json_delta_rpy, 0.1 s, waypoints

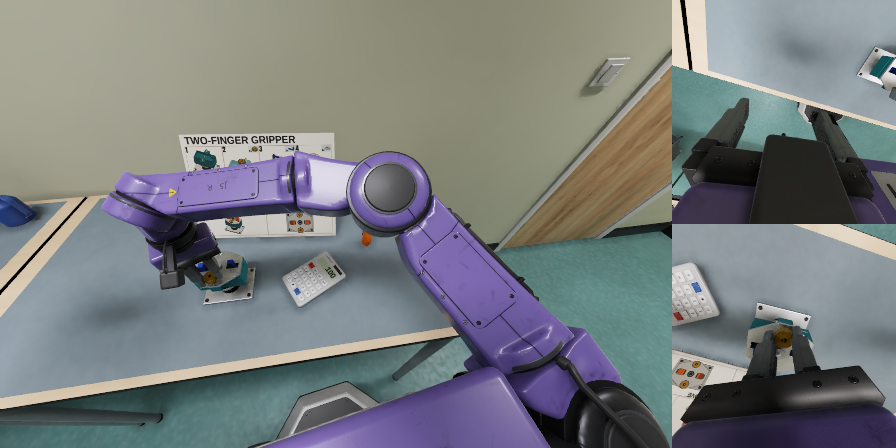R 426 180 926, 0 0 -100, -31 95 0, 25. L 399 481 1074, 0 0 -100, 0 -100 0, 94. Base. Head -15 48. Camera 126 -20 1354, 65 -17 -74, -26 -97 0

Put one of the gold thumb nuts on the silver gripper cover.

{"right": {"position": {"x": 0.1, "y": 0.3, "z": -3.1}, "rotation": {"roll": -0.2, "pitch": 0.0, "yaw": 0.0}, "grip": 0.00}, "left": {"position": {"x": 0.3, "y": -0.7, "z": 0.0}}, "head": {"pan": 0.3, "tilt": 0.2}}
